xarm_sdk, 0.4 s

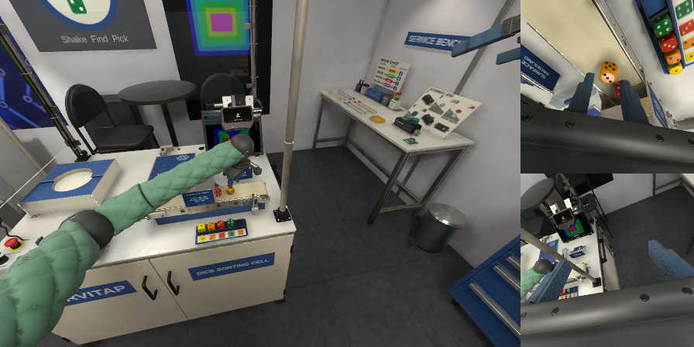R 508 -540 1544, 87 5 -49, -2 -99 -14, 110. L 815 -38 1038, 22 20 -96, -68 73 0, 37. Base. Camera 148 -24 1602, 77 -15 -62, -19 -98 0
right.set_servo_cartesian([507.6, -539.7, 1543.5, -164.3, -59.2, -14.9])
right.set_gripper_position(850)
left.set_servo_cartesian([814.6, -38.1, 1037.8, -179.9, 17.1, -136.9])
left.set_gripper_position(284)
base.move(0.0, 0.0, 0.0)

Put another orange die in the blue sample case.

right.set_servo_cartesian([506.7, -539.8, 1543.8, -164.3, -59.2, -14.8])
left.set_servo_cartesian([814.7, -36.3, 1033.5, -179.9, 17.1, -136.9])
base.move(0.1, 0.0, 0.0)
